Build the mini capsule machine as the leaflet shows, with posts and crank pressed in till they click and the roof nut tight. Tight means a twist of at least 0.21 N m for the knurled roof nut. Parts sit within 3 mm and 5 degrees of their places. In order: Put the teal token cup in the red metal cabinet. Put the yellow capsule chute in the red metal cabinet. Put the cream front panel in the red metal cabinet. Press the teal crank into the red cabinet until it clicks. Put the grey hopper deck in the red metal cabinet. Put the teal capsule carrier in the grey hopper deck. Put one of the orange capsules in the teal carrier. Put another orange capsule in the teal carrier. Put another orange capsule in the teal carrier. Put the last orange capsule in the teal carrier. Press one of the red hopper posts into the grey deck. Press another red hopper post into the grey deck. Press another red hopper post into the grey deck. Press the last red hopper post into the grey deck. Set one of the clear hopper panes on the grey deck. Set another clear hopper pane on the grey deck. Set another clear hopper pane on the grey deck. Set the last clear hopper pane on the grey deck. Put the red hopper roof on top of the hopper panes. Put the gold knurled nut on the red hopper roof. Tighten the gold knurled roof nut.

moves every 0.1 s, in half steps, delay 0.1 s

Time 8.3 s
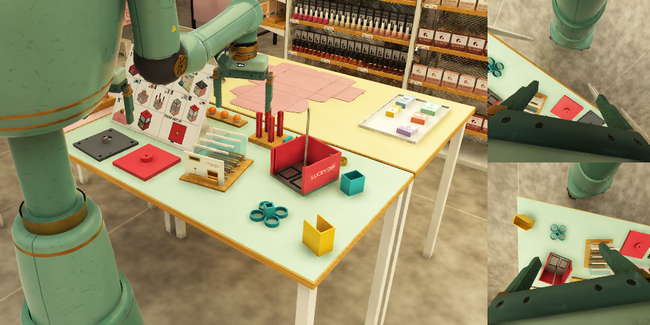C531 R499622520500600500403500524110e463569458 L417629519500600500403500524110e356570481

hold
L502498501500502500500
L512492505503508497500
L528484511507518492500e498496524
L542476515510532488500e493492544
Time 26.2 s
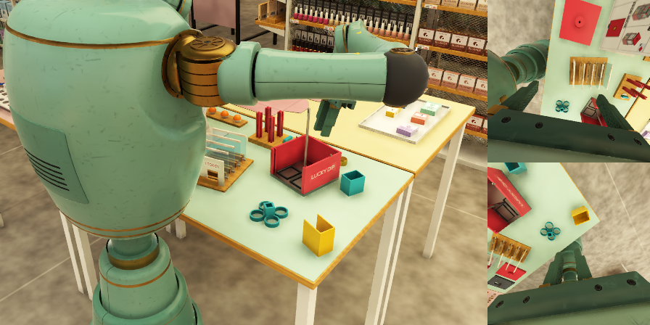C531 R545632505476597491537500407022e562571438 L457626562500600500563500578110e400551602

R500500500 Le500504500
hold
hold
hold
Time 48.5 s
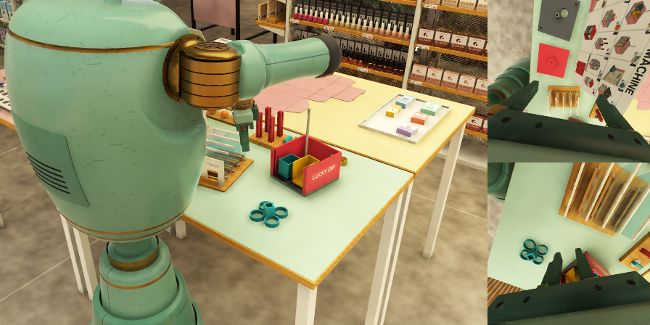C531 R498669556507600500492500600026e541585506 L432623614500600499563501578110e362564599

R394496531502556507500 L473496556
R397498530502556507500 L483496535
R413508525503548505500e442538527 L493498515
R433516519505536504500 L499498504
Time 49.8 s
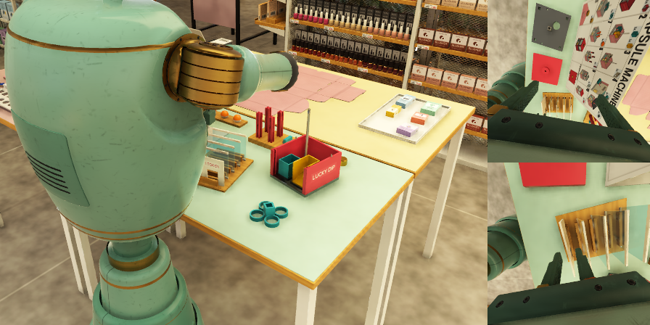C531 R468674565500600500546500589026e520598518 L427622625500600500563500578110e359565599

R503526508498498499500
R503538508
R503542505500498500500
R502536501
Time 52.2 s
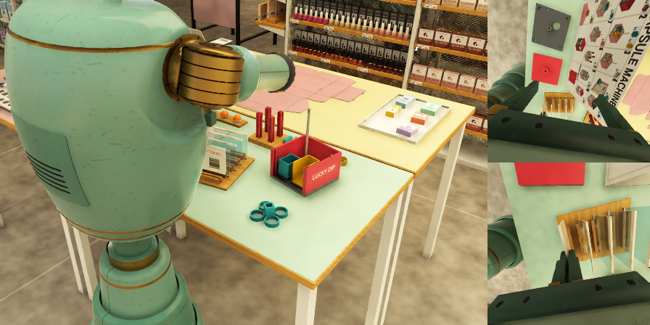C531 R469677566500600499545500589003e518599519 L427622625500600500563500578110e359565599

R527480457
R539472436e570484462
R554458438500504500500e573478458
R559450450498508499500
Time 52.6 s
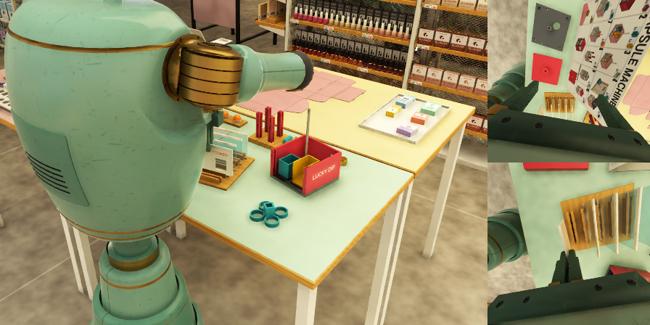C531 R476672556500600500545500589003e528596514 L427622625500600500563500578110e359565599

R549454474498508499500
R536462492497508500500 L498500499
R537464503497508500500
R550462509500512500500
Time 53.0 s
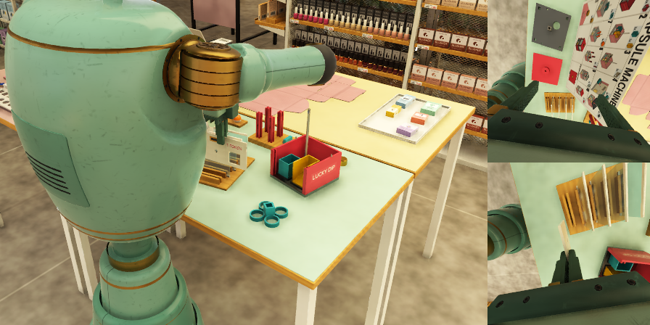C531 R486662552500600500550500586003e539590507 L427622625500600500563500578110e359565599

R568466513500516500500
R580472514501518498500
R570484510500518500500
R556492509500514500500
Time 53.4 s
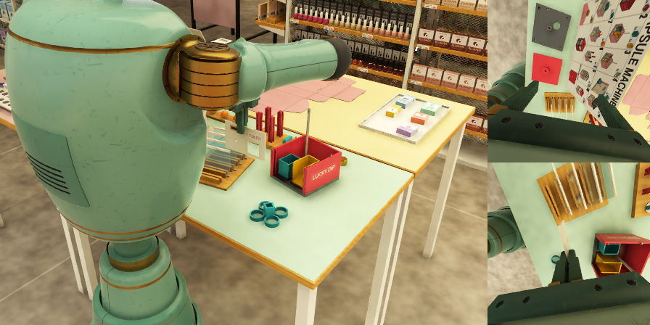C531 R501656555500600500560500580003e545585502 L427622625500600500563500578110e359565598

R555498510501514498500
R565500514501516498500
R575500514500518500500
R578498514500518500500
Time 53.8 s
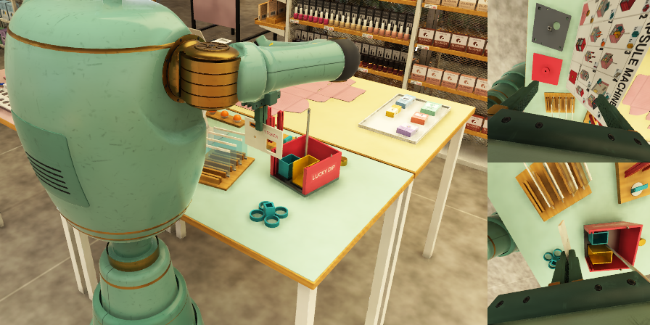C531 R514656557500600500569500572003e549584497 L426622625500600500563500578110e359565598

R563498512501514498500
R544500507501510498500
R540508506498510499500
R542516507498512499500
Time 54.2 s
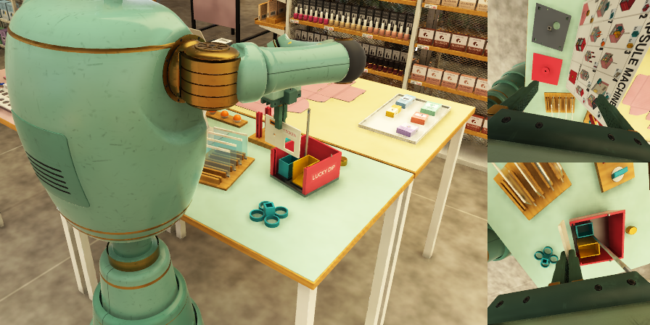C531 R526656560500600500576500565003e551583494 L427622625500600500563500578110e359565599

R529520504
R511520502
R503514500
R500508500
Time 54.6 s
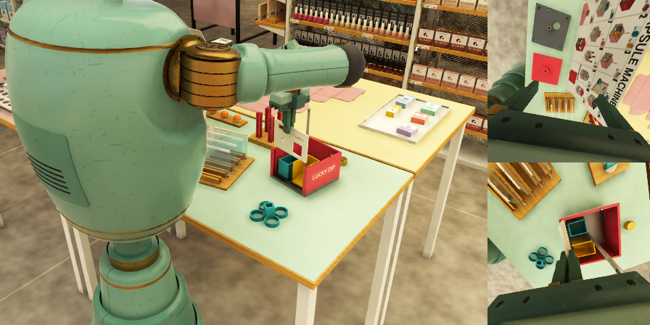C531 R532660561500600500579500562003e551586494 L427622625500600500563500578110e359565599

hold
hold
hold
R498502496502498501500
R499506492502496501500
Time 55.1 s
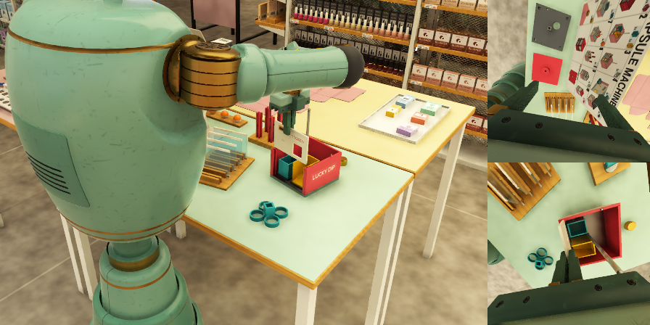C531 R532661561501600500579500562003e551586494 L427622625500600500563500578110e359565598

R499510492500496500500
R501512493
R500510497500498500500
R500508497
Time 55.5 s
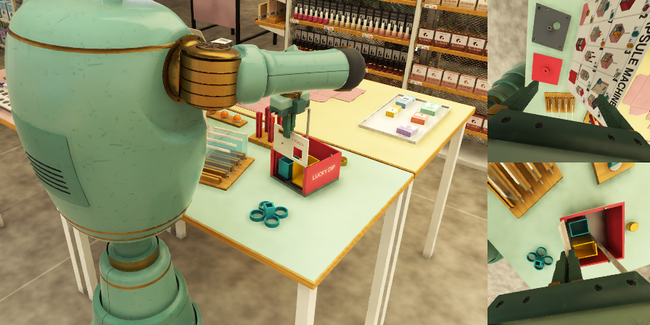C531 R532663559500600500577500564003e551587493 L427622625500600500563500578110e359565598

R498506499
hold
hold
hold
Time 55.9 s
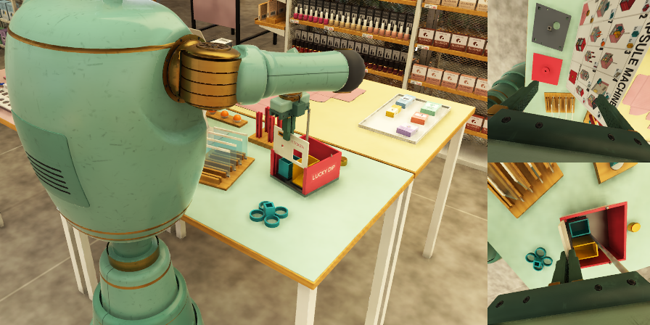C531 R532665559500600500577500564003e551588493 L427622625500600500563500578110e359565599

R500514500
R500532500
R498550499
R498558499
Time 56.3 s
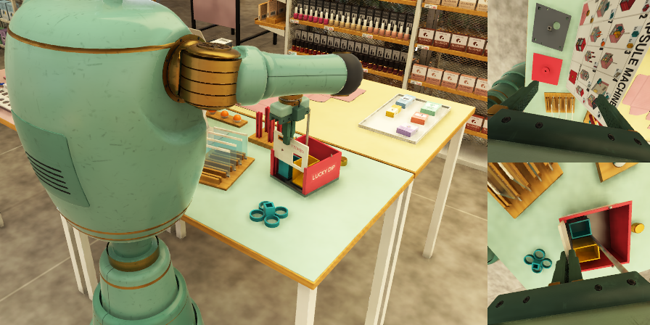C531 R532669559500600500577500564003e550590493 L427622625500600500563500578110e359565599

R498560499
R501554498
R500540500
R498524499
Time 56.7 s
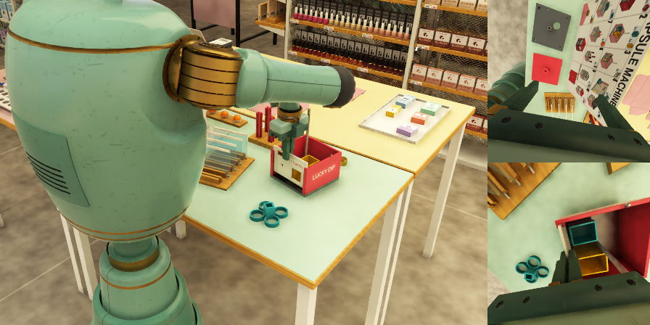C531 R532682559500600500577500564003e547598494 L427622625500600500563500578110e359565599

R500516500
R500512500
hold
R498506499
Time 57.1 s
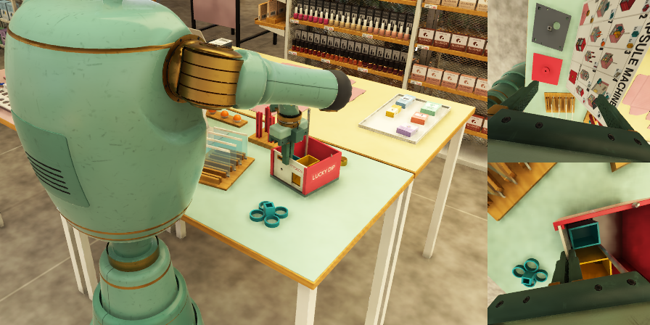C531 R532685559500600500577500564003e546600495 L426622625500600500563500578110e359565598

hold
hold
R498506499500500500515
R498506499500500500513
R500504500
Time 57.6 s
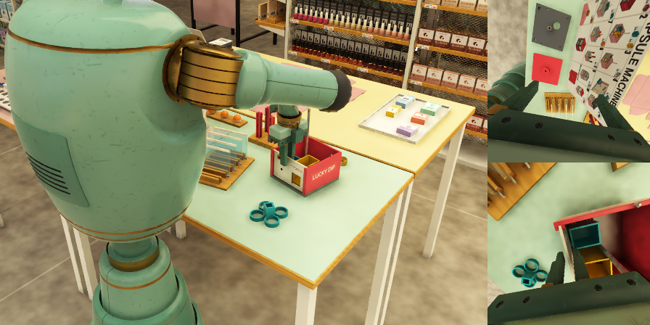C531 R531685559500600500577500564018e546600495 L426622625500600500563500578110e359565598

hold
R500490500 L498498499503500503500
R500476500 L497498503508500509500
R500458497 L495498506517500523500e528478508
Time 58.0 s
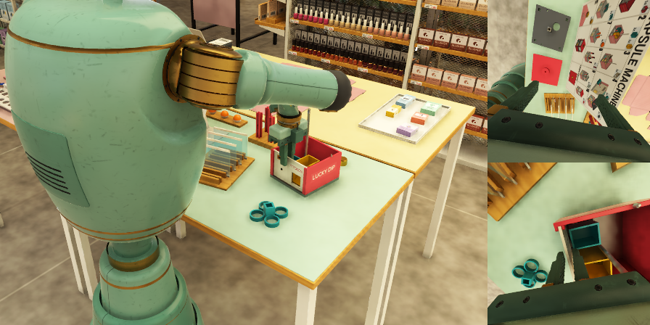C531 R532684559500600500577500564016e546600495 L426622625498600501563500578110e359565599

R500440497 L490496505530500539500
R500424497 L489494506537500545500
R498414499 L489494509539500547500
R500412500 L491494508531500540460
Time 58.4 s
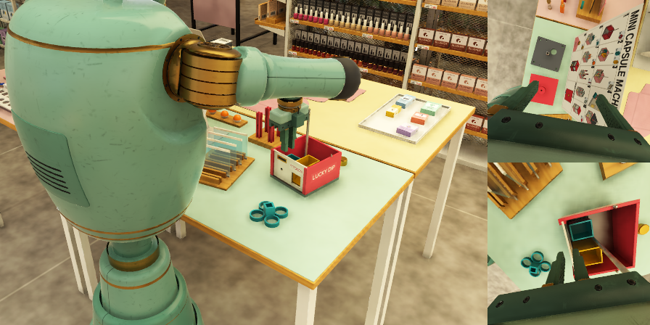C531 R532670559500600501577499564016e549593493 L425621627471593523562500578110e368560601

R500416500e512458492 L493494505522500527460
R500430497 L494498500513500516462
R498450499
R498472499
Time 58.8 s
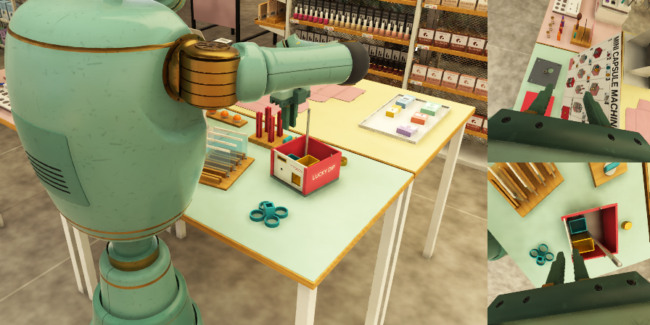C531 R532654559500600501577499564016e552583491 L423621628455582536562500578058e379555602

R500490500 L500498500
hold
hold
hold
hold
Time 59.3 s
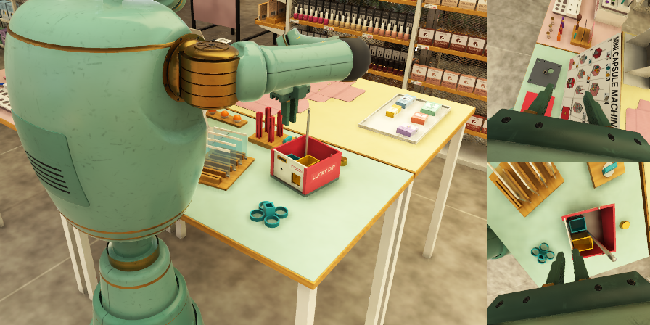C531 R532652559500600500577500564016e553581491 L423621628455582536562500578058e379555602

hold
B501499494
B503497484
B505495473
B507494462
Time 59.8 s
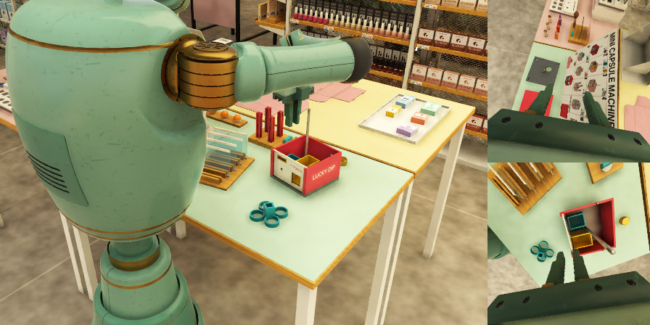C531 R535652556501600500579500562016e554581489 L429621628456582537565500576058e383555604

B509492452
B511490443
B512489435
B513488429
